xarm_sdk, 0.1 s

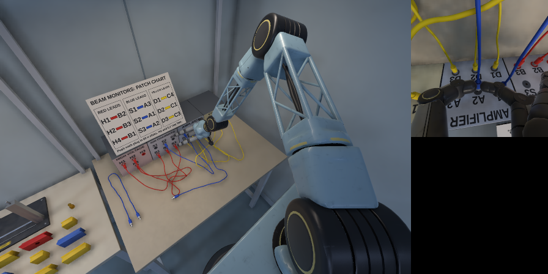R 794 -233 98, 63 8 -77, 8 98 16, 6, tips 0 -18 159, 30 125 156, 0 11 160, -30 118 163. Camera 142 217 952, 51 -42 -75, -64 -77 0
arm.set_servo_cartesian([794.2, -233.2, 97.7, 168.1, 38.0, 168.0])
arm.set_gripper_position(31)
arm.move_thumb(0.0, -17.7, 158.8)
arm.move_index(30.3, 125.1, 156.4)
arm.move_middle(0.0, 11.2, 160.5)
arm.move_ring(-30.3, 118.1, 162.8)

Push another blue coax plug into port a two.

arm.set_servo_cartesian([799.4, -233.9, 97.5, 168.1, 38.1, 168.0])
arm.set_gripper_position(0)
arm.move_thumb(0.0, -1.4, 148.3)
arm.move_middle(0.0, -13.6, 143.0)
arm.move_ring(-30.3, 118.3, 162.6)
